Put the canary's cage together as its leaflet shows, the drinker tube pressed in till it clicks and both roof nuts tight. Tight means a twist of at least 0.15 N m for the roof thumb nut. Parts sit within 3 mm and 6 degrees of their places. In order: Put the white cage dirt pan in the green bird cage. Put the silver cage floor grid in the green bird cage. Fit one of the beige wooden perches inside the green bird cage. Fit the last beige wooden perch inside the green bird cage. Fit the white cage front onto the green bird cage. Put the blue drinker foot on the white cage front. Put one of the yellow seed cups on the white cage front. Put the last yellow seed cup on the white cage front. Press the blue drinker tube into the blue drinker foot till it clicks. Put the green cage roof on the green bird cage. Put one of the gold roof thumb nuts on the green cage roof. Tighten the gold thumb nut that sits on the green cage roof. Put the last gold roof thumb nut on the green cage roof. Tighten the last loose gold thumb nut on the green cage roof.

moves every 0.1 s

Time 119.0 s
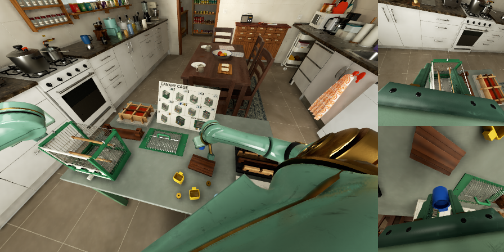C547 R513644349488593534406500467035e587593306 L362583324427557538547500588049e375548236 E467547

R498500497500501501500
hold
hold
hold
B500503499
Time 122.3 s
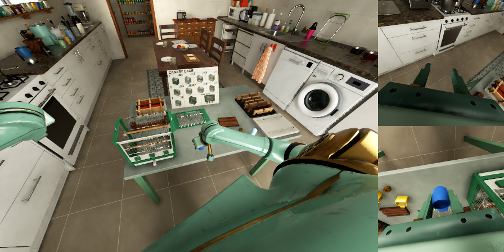C547 R513644349487593534406499467035e589594307 L362583324428557538547500588049e377548236 E467547

B503532485
B503527488
B502521490
B502515493
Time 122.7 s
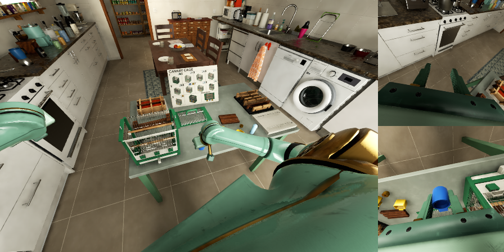C547 R513644349487593534406499467035e588594306 L362583324428557538547500588049e376548236 E467547

B501509496
hold
hold
hold
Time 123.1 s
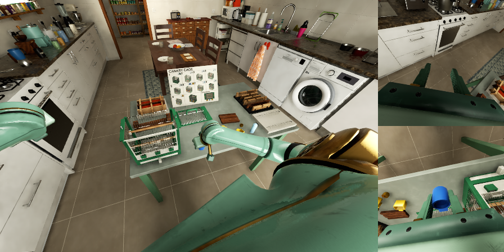C547 R513644349487593534406499467035e587594305 L361583324427557538547500588049e375548236 E467547

hold
hold
R489500493
R476501485
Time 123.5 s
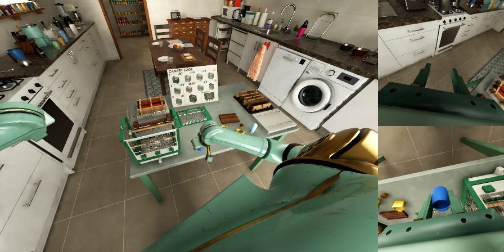C547 R510644347487593534406499467035e586595305 L361583324427557538547500588049e375548236 E467547

R461501478
R450502474
R442504475
R439506478
